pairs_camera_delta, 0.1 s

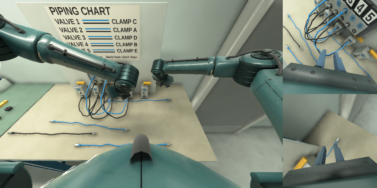R 154 -61 617, 36 28 89, 75 48 -46, 25. L -116 4 473, -36 26 90, 78 -44 44, 25. Base. Head 0 45. Camera 567, 0 -71 -71

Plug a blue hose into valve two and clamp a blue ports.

R: position x=+16 y=+10 z=+17 rotation rx=+0.0 ry=+3.5 rz=+3.5 grip=+5 | L: position x=+0 y=+0 z=+0 | base forward=+0 left=+0 turn_left=+0.0 | head pan=+0.0 tilt=-0.1
